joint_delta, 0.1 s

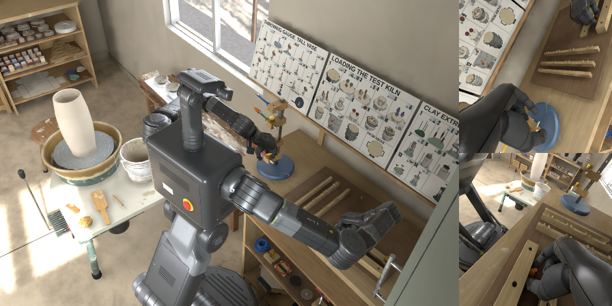R joints 39 62 -50 69 111 -88 -85, 363 -411 30, -27 3 -96, 9 100 0, 4, tips 15 33 124, 16 60 125, 6 43 73, -10 41 65, -22 39 59. L joints 79 25 -85 128 45 -86 57, 363 -10 192, 12 14 -98, -76 65 0, 16, tips 15 -25 125, 15 -69 126, 7 -43 74, -10 -40 66, -21 -39 59. Torso joints 384. Base. Camera -620 -736 1315, 54 51 -67, 69 -73 0

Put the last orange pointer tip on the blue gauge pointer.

R500503501506499502503497t500506498i501493498m500500497r500500497l501500497 L500500500500500500500501t500500500i500501500m500500500r500500500l501501500 B500500500
